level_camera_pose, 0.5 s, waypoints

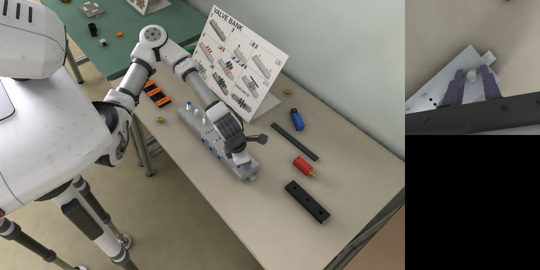R 147 878 535, 34 94 6, 17 0 -99, 28. Base. Camera 937, 0 80 60, 100 0 0
R537719384534594506517500401028 B500500500

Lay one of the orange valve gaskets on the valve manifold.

R528700385534594506517500401028
